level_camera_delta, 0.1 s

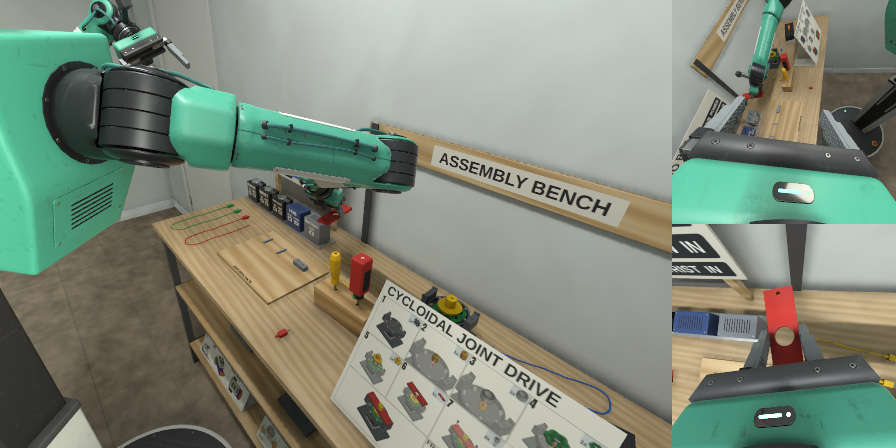R 18 535 1015, 33 82 48, 82 1 -57, 43. L -437 118 962, 74 57 -37, -63 37 -68, 110. Base. Camera 721, 2 50 87, 100 -4 0

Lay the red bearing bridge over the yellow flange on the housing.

R557485481500524500489 L500500500500500500500 B500500500
